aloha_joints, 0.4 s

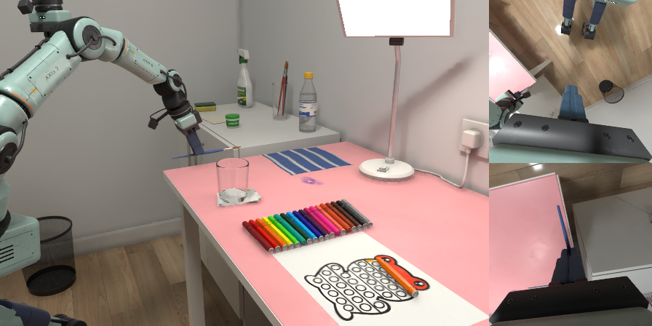R joints -19 46 -38 71 -6 41 43, 526 -294 50, 25 -24 -94, 71 70 1, 5. L joints -49 20 -3 75 -20 93 45, 296 -27 334, 0 0 -100, 0 100 0, 0. Torso joints 243. Camera -572 -891 425, 88 36 -32, 37 -93 -3
[-0.849, 0.353, -0.045, 1.301, -0.349, 1.621, 0.781, 0.00, -0.328, 0.796, -0.664, 1.235, -0.109, 0.719, 0.746, 0.06, 0.243]

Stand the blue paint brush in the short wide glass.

[-0.849, 0.352, -0.045, 1.303, -0.349, 1.619, 0.782, 0.00, -0.362, 0.766, -0.699, 1.215, -0.089, 0.778, 0.723, 0.00, 0.244]
